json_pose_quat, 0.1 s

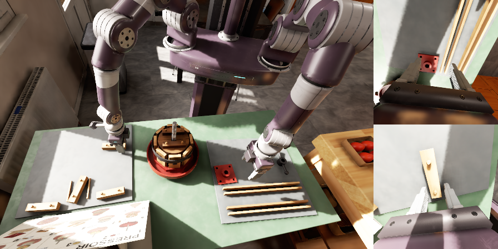R 387 -356 28, 0 0 -100, -96 -29 0, 42. L 400 185 131, 0 0 -100, 94 33 0, 70. Base. Camera 744 -41 760, -60 -6 -80, -22 97 9
{"right": {"position": [0.387, -0.356, 0.028], "rotation": [0.000, -0.802, 0.597, -0.001], "gripper": 0.042}, "left": {"position": [0.400, 0.185, 0.131], "rotation": [0.000, 0.578, 0.816, 0.000], "gripper": 0.070}, "base": [0.000, 0.000, 0.000]}

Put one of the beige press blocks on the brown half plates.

{"right": {"rotation": [0.000, -0.802, 0.597, 0.000], "gripper": 0.002}, "left": {"rotation": [-0.001, 0.578, 0.816, 0.000]}}
